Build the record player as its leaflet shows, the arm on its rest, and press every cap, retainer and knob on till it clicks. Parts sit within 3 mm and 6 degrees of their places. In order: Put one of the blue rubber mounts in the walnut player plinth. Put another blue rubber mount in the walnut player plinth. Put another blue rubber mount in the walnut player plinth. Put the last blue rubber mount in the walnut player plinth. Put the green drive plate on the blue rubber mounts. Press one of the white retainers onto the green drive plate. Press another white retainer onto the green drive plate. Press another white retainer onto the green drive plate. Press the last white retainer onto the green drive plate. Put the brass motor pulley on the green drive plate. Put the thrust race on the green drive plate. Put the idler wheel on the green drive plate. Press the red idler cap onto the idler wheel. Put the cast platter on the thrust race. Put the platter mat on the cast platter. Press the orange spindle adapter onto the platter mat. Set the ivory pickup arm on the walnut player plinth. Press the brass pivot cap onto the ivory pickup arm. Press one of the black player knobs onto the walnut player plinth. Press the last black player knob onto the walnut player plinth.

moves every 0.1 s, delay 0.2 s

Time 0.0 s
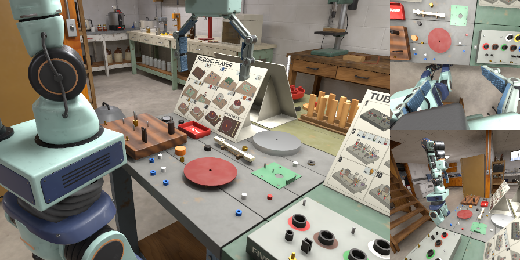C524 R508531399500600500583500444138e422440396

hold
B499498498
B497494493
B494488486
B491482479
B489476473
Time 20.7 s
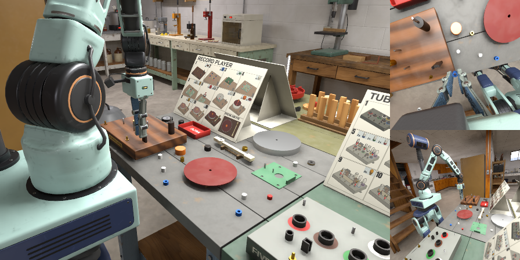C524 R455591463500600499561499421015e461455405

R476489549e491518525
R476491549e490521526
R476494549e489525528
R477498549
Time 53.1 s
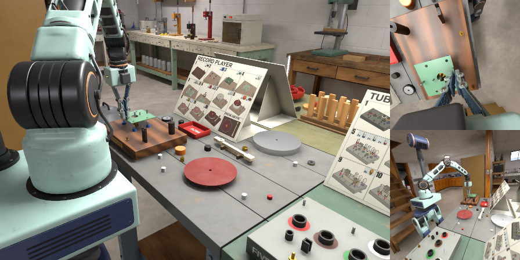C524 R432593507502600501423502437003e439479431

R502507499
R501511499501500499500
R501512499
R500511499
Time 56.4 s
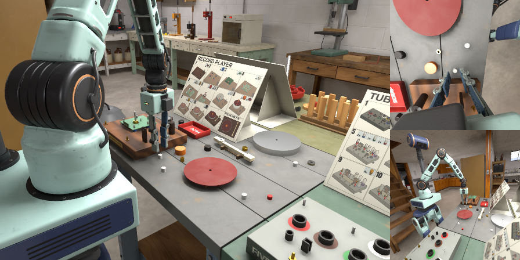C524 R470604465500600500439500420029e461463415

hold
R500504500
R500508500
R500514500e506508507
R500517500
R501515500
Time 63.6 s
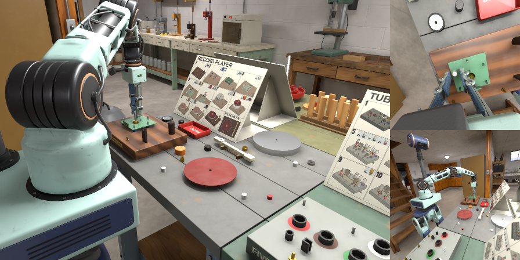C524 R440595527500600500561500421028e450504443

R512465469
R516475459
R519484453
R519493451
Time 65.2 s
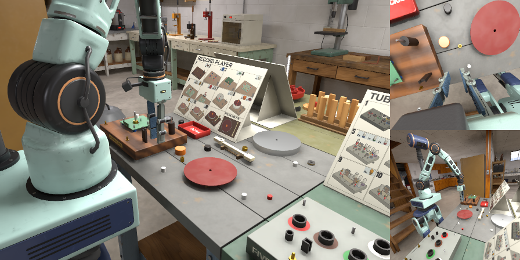C524 R471593455500600500561500421031e470455400

R507519482
R503511492
hold
hold
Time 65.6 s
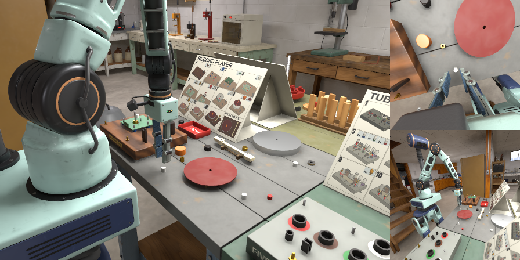C524 R475603444500600500561500421031e473456401

hold
R500500500
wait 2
R500504500
R500509500
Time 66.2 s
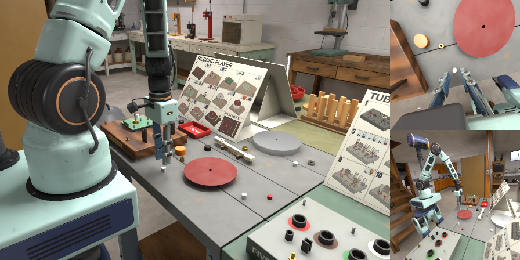C524 R475604444500600500561500421031e473457402

R500514500
R500517500
R499515501
R499511500
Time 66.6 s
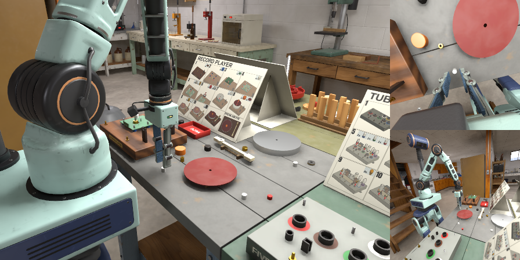C524 R475607444500600500561500421031e474459405

hold
hold
R501500500
R501500500500500500494
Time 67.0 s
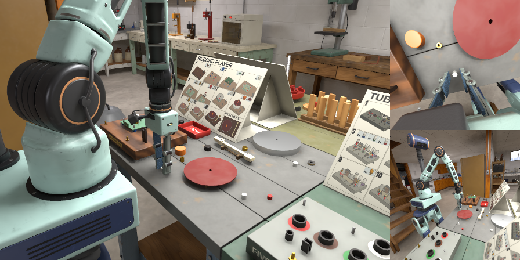C524 R475612444500600500561500421031e474462409

hold
hold
hold
R499500500500500500475
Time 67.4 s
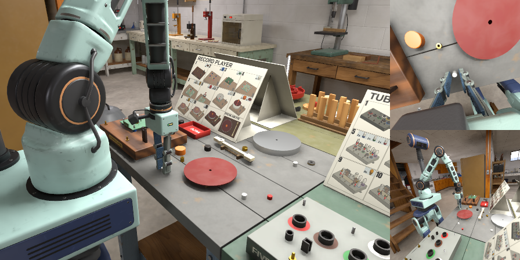C524 R475612444500600500561500421025e474462409

hold
R500500500
hold
hold
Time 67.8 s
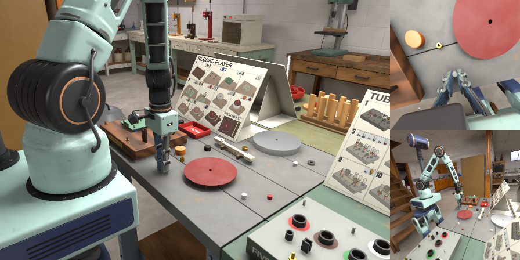C524 R475612444500600500561500421013e474462409

hold
R500494501
R500486501
R498474503
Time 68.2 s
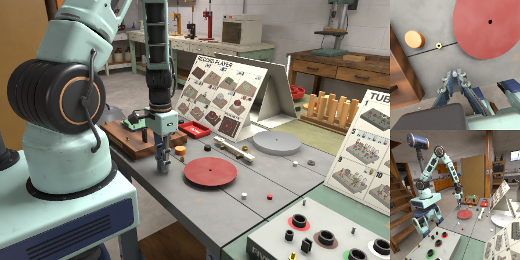C524 R475612444500600500561500421012e474462409

R494465508500499500500
R489463518500497500500
R485464527500495500500
R480471534499492501500
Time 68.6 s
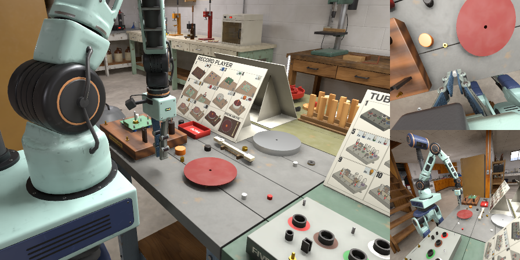C524 R473599446501600500562500422012e472456401

R477477538500490501500
R475484541500489500500e498508515
R474488543500489500500
R474493543500489500500
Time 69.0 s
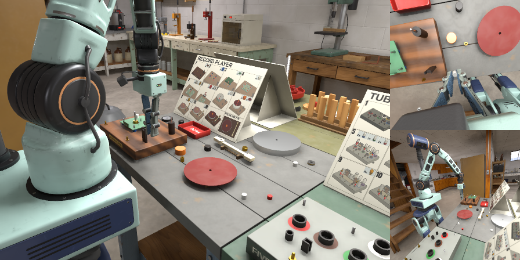C524 R464587461500600500572500430012e468454400

R474495543501489500500
R474498542501489500500
R473500543501489500500
R473502544501489500500
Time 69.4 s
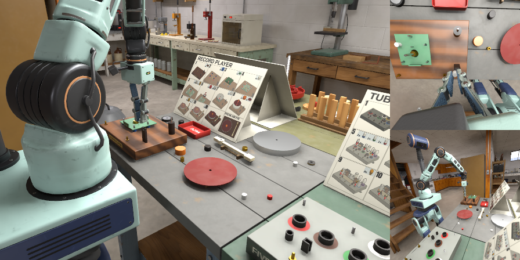C524 R454584478501600499581499441012e466460410

R474503544501490500500
R474505543501492500500
R475507542501493500500
R476508540
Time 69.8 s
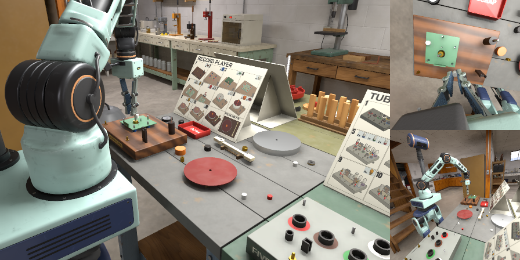C524 R440584499501600499590499457012e462471424

R479509535502498500500
R485507525
R491505516
R497502507
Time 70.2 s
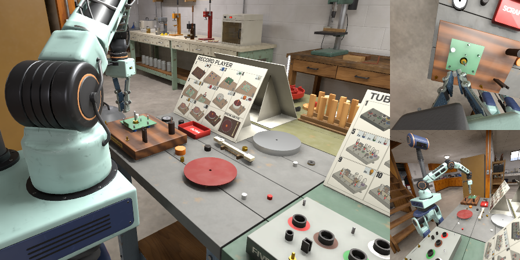C524 R431587513501600499592499462012e454486435

R499501502
hold
hold
hold
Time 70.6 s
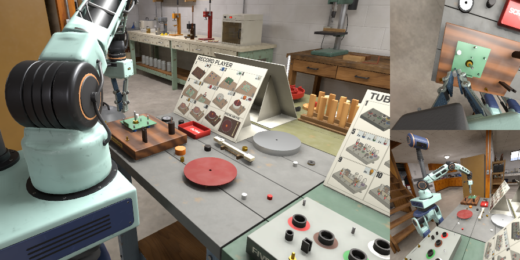C524 R428589518501600501592500462012e451490438

R500506500
R500512500
R500515500
R500515499e504509505
R500515499e504509504
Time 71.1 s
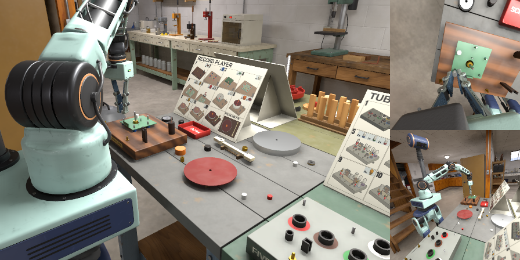C524 R428591518501600501592500462012e451491438

R500514500e501507503
R500512500
R501510500
R501508500
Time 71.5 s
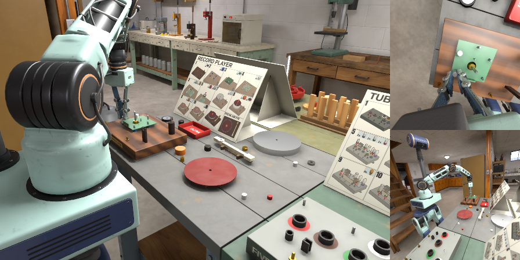C524 R428597518501600501592500462012e452495440

hold
R501508500499500500500
hold
hold
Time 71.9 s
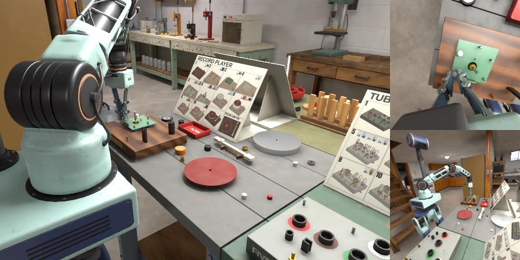C524 R428598517501600501592500462012e452495440

R501506500
R501503500
R501501500
R501499500
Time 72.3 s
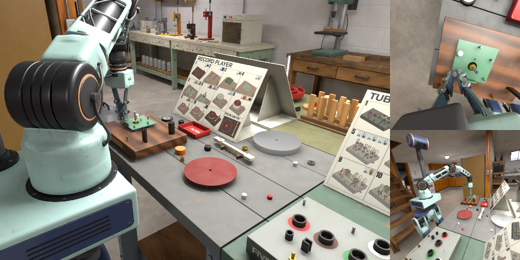C524 R428598518500600501593500462012e452495440

hold
hold
R501499500500500500515
hold
hold
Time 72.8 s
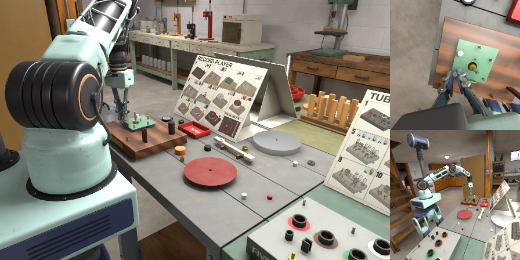C524 R428598518500600500593500462012e452495440

hold
hold
hold
R500497500
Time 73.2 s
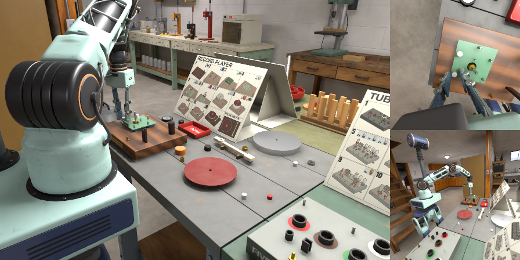C524 R428598518500600500593500462028e452495440

R500490500
R502480498
R505469494
R514467485500501500500
R525475473500502500500
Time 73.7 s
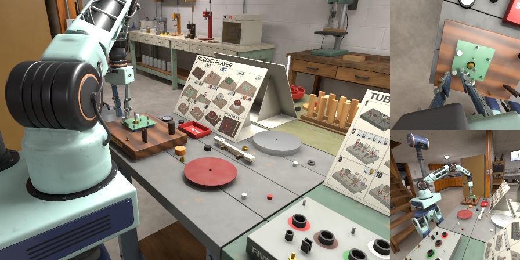C524 R429594517500600500593500462028e452493439

R533486465500502500500
R536493462499503500500
R535496462499505500500
R535499462499506500500
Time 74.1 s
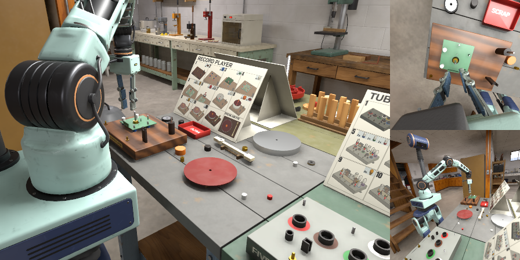C524 R436583509501600501592500460028e460477429

R536500461499506500500
R536501461499507500500e518482473
R536503462499507500500e517484474
R536504462499507500500
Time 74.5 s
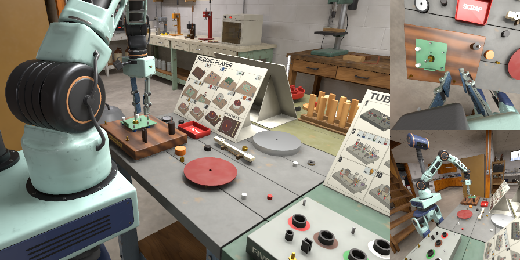C524 R454582490501600501588500453028e467466416

R535504462499507500500
R536504461499507500500
R536505462499507500503
R535506463500507500500
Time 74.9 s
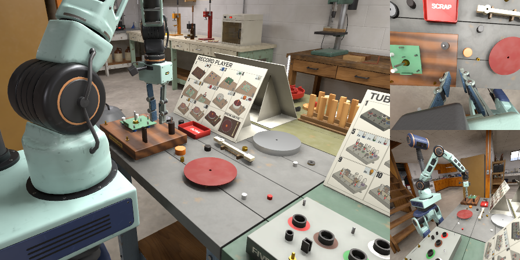C524 R468583476501600501583500445028e473459405

R535507463500507500500
R535507462499507500500
R535508462499507500500
R536509462499507500500
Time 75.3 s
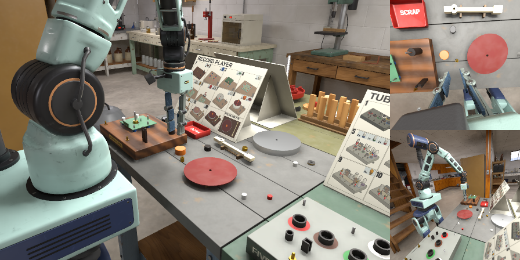C524 R487586457500600501576500435031e477455395

R535509463499507500500
R535509463500507500500
R535510463500506500500
R536512462499505499500
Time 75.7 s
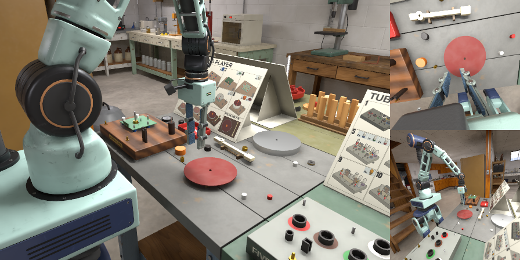C524 R503590441500600500568500427031e482453388

R535513462499504499500e519506484
R534514463500503500500e521507482
R533515464500502500500e520509485
R530516468
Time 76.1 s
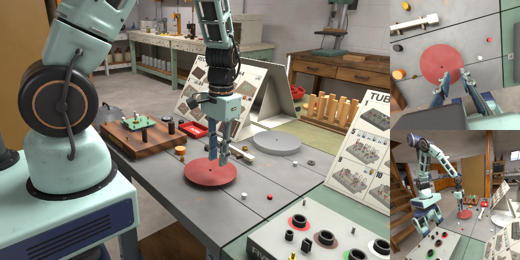C524 R516594427500600500563500422031e490455381

R524515475
R516511483
R508506492
R503502497
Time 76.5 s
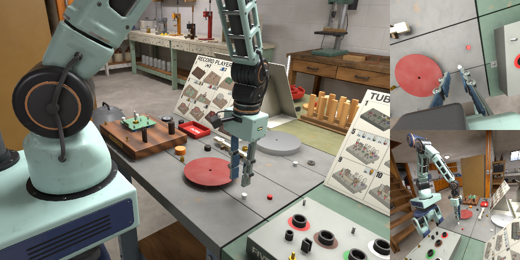C524 R531602411499600500561500421031e499459375

hold
R500500500
hold
hold
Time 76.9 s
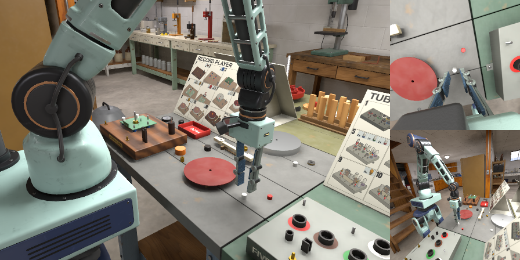C524 R534604408500600500561500421031e500460374

hold
R500504500
R500509501
R500514501
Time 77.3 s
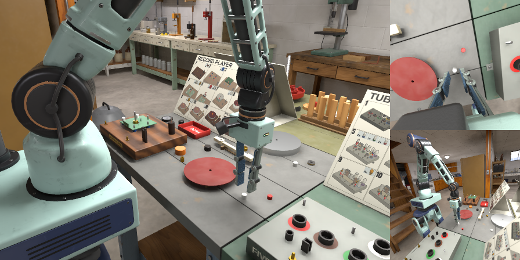C524 R534604408500600500561500421031e500460374

R500517500
R500515500
R500511500
R500505500
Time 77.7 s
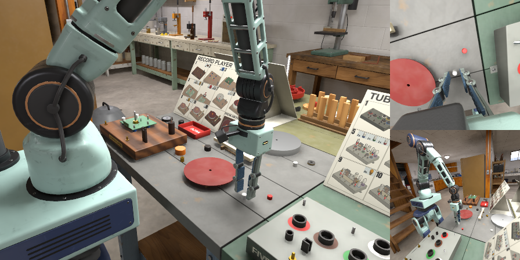C524 R534609409500600500561500421031e503464377

hold
hold
R500500500500500500494
hold
hold
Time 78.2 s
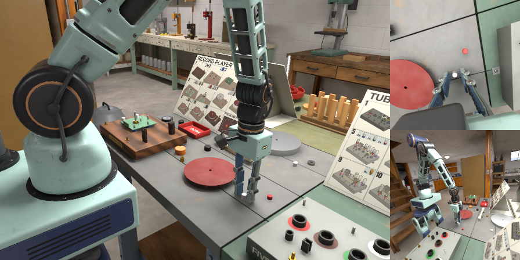C524 R534612409500600500561500421031e505465378

hold
R500500500500500500475
hold
hold
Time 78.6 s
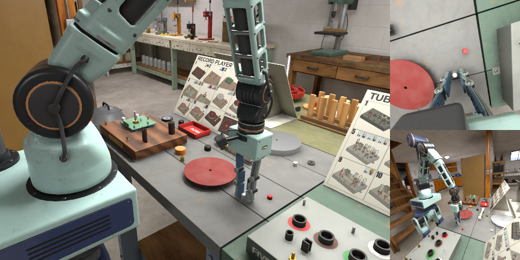C524 R534612409500600500561500421025e505465378

hold
hold
hold
R499493501
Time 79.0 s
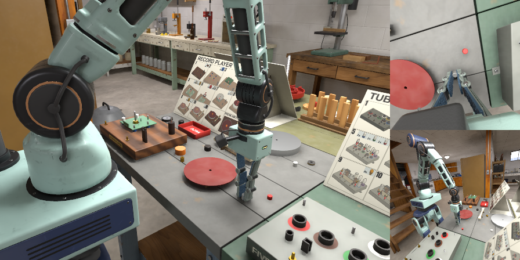C524 R534612409500600500561500421013e505465378

R498485503
R490477513
R481474524
R474476534
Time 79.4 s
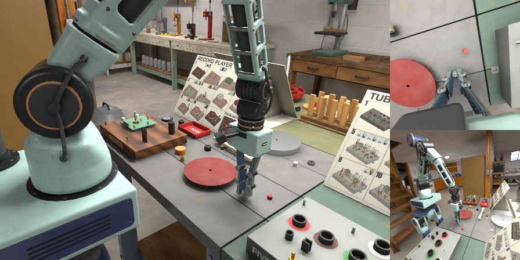C524 R533610409500600500561500421013e503463377

R471481539
R469484541
R468486542
R468488542
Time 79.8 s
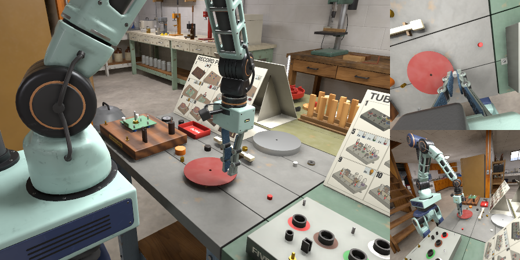C524 R523599423500600500561499421013e493457382

R468490542e489500517
R468491543
R468492542
R467492543
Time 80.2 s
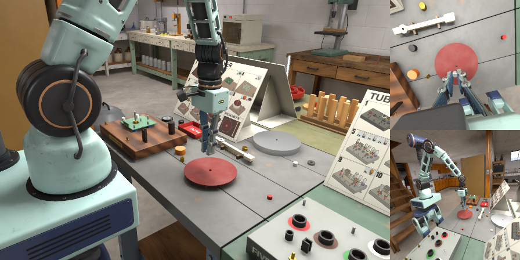C524 R508593441500600500561499421013e485456390

R467492543
R468494543
R467495544
R468495543
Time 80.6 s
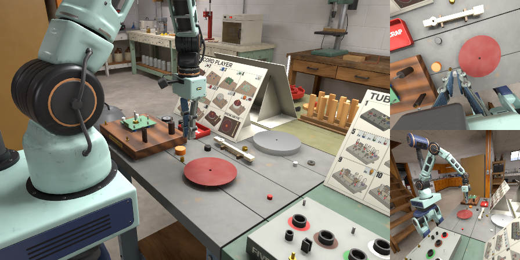C524 R493589460500600499561499421013e480458399

R468495542
R467497542e491516525
R467498544
R467499544
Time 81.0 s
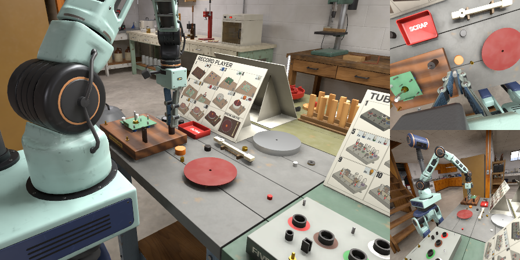C524 R480587476500600499561499421013e474463410

R467500543
R469503540
R473505537
R480506527
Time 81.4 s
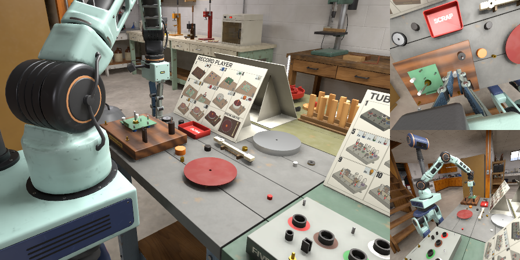C524 R464586497500600499561499421013e468472423

R488505516
R495502507
hold
hold
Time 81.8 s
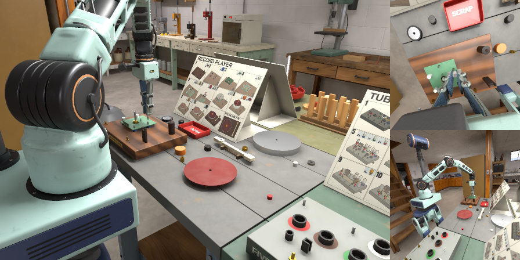C524 R454588509500600499561499421013e462481431

hold
hold
R500506500
R500512500
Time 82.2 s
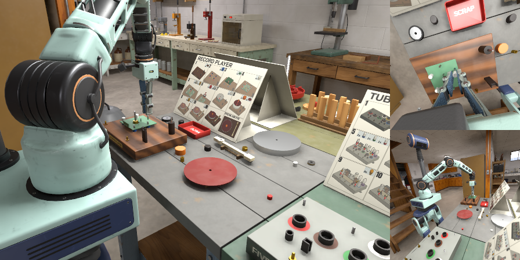C524 R454589510500600500561500421013e462481431

R499515500
R499515500
R500515500
R500513500
